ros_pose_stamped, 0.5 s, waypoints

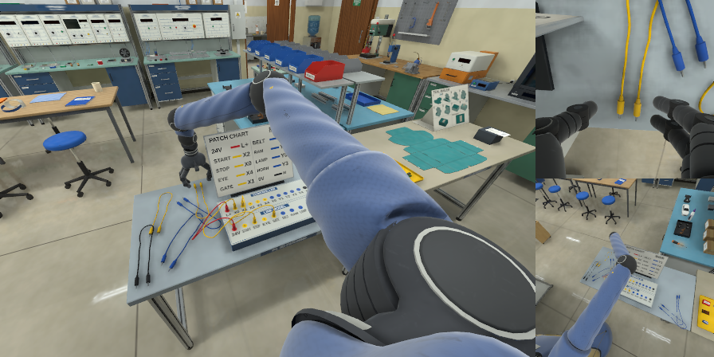R 991 -424 53, 11 -5 -99, 36 93 0, 80, tips 0 -52 177, 15 51 178, -15 51 178. Base. Head -44 38. Camera 121 -67 757, 56 -55 -62, -70 -71 0
pose: {position: {x: 0.9910, y: -0.4237, z: 0.0526}, orientation: {x: 0.184, y: 0.981, z: -0.012, w: 0.057}}
gripper: {position: 0.0801}
thumb: {thumb_x: 0.0000, thumb_y: -0.0519, thumb_z: 0.1767}
index: {index_x: 0.0152, index_y: 0.0507, index_z: 0.1778}
middle: {middle_x: -0.0152, middle_y: 0.0507, middle_z: 0.1783}
base: {forward: 0.0000, left: 0.0000, turn_left: 0.000}
head: {pan: -0.776, tilt: 0.665}

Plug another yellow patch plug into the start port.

pose: {position: {x: 0.9850, y: -0.4608, z: 0.0350}, orientation: {x: 0.198, y: 0.978, z: -0.062, w: 0.014}}
gripper: {position: 0.0799}
thumb: {thumb_x: 0.0000, thumb_y: -0.0522, thumb_z: 0.1767}
index: {index_x: 0.0152, index_y: 0.0508, index_z: 0.1779}
middle: {middle_x: -0.0152, middle_y: 0.0509, middle_z: 0.1776}
base: {forward: -0.0001, left: -0.0001, turn_left: 0.000}
